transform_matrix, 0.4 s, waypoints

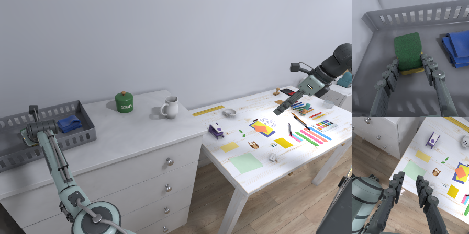R 450 -237 187, 39 13 -91, 32 -95 0, 28. L 840 604 34, 74 27 -61, 35 -94 0, 47. Camera 113 425 542, 71 -42 -57, -47 -88 6
right matrix: 0.864 0.319 0.388 0.450 0.292 -0.948 0.130 -0.237 0.409 0.001 -0.912 0.187; gripper: 0.028
left matrix: 0.573 0.346 0.743 0.840 0.213 -0.938 0.272 0.604 0.792 0.002 -0.611 0.034; gripper: 0.047

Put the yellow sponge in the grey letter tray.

right matrix: 0.864 0.320 0.388 0.450 0.292 -0.948 0.130 -0.237 0.409 0.001 -0.912 0.186
left matrix: 0.566 0.346 0.748 0.839 0.215 -0.938 0.271 0.602 0.796 0.008 -0.606 0.051; gripper: 0.046
